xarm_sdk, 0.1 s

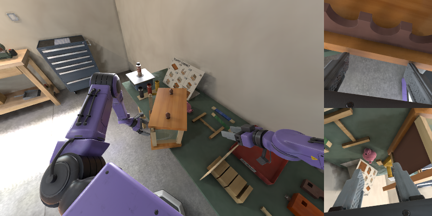R 525 -107 280, 40 58 -71, -83 56 0, 50. L 459 366 27, 42 -51 -75, -77 -63 0, 94. Base. Camera 118 42 749, 59 34 -73, 50 -87 0
right.set_servo_cartesian([524.8, -107.0, 279.6, -179.8, 45.0, -124.0])
right.set_gripper_position(453)
left.set_servo_cartesian([458.9, 365.8, 26.9, -180.0, -41.6, -50.6])
left.set_gripper_position(848)
base.move(0.0, 0.0, 0.0)

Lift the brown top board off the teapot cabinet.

right.set_servo_cartesian([525.9, -108.5, 278.9, -180.0, 45.1, -124.1])
left.set_servo_cartesian([464.6, 358.5, 27.5, -180.0, -42.2, -49.4])
left.set_gripper_position(850)
